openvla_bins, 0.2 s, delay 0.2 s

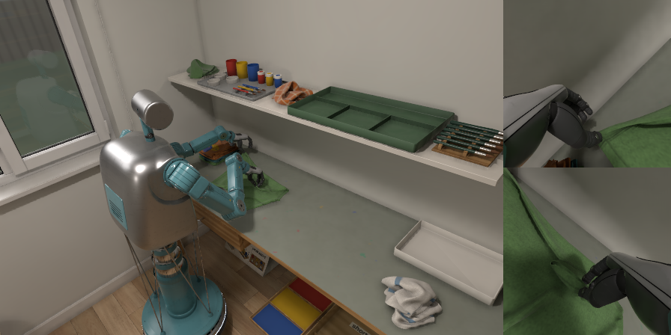R 25 90 1830, 12 84 53, 89 -33 32, 0, tips 15 43 122, 22 54 125, 3 53 123. L -29 -116 2095, 30 71 64, -73 60 -32, 36, tips 15 -21 125, 21 -73 126, 4 -72 126. Base. Camera 1875, -9 -85 -52

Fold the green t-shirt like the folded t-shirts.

130 121 123 130 128 124 0 128 129 128 128 127 128 128 128 128 128 128 128 128 128 128 95 128 128 127 128 128 128 128 128 128 128 128 128
